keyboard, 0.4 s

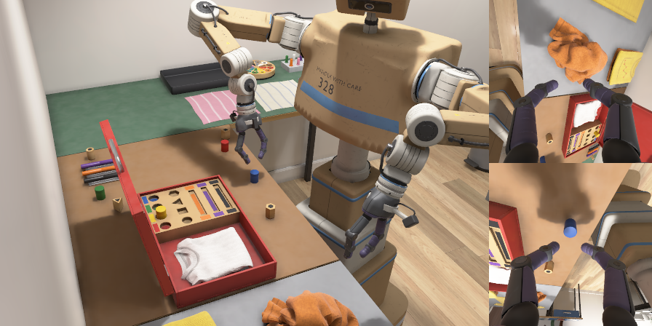R 40 813 1269, 17 96 -22, 80 0 60, 34, tips 0 -26 146, 0 25 147. L 253 720 748, -35 90 -25, -74 -44 -51, 40, tips 0 28 146, 0 -28 147. Base. Camera 905, 1 55 83, 100 -1 0

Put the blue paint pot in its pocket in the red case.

R> a3 f1 w2 L> a3 r1 w2 B -1 2 -0.2
